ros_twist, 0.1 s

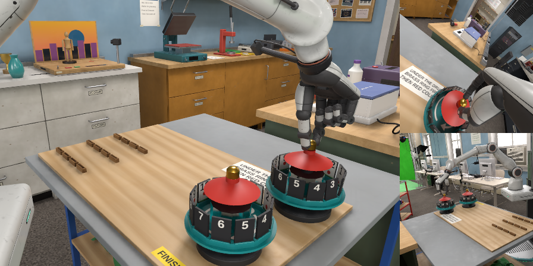R 809 80 196, -3 -3 -100, 91 42 -4, 13, tips 22 42 177, 22 89 179, 9 63 102, -14 59 91, -31 57 82. Base. Camera 335 -515 465, 29 89 -34, 95 -31 2

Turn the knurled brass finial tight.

twist: {linear: {x: 0.000, y: 0.000, z: 0.000}, angular: {x: 0.00, y: 0.00, z: 0.00}}
gripper: {position: 0.015}
thumb: {thumb_x: -0.067, thumb_y: 0.015, thumb_z: 0.000}
index: {index_x: 0.059, index_y: -0.008, index_z: -0.002}
middle: {middle_x: 0.000, middle_y: 0.000, middle_z: 0.000}
ring: {ring_x: 0.000, ring_y: 0.000, ring_z: 0.000}
little: {little_x: 0.000, little_y: 0.000, little_z: 0.000}
cmd_vel: {linear: {x: 0.000, y: 0.000}, angular: {z: 0.00}}
